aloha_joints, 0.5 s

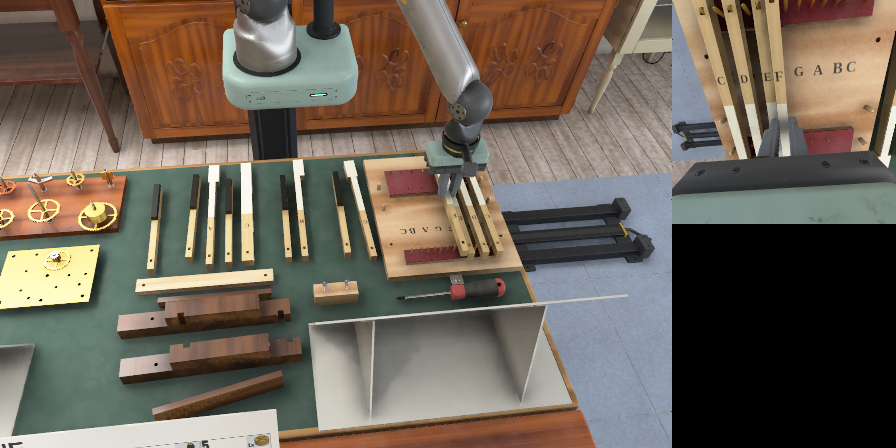R joints -37 43 2 93 -2 44 40, 483 347 60, 0 0 -100, 0 -100 0, 12. Torso joints 495. Base. Camera 1243 6 891, -64 9 -76, 12 99 2
[-0.640, 0.752, 0.035, 1.626, -0.036, 0.766, 0.695, 0.11, 0.495, 0.000, 0.000, 0.000]

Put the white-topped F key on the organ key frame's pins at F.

[-0.641, 0.759, 0.034, 1.627, -0.036, 0.757, 0.695, 0.00, 0.495, 0.000, 0.000, 0.000]
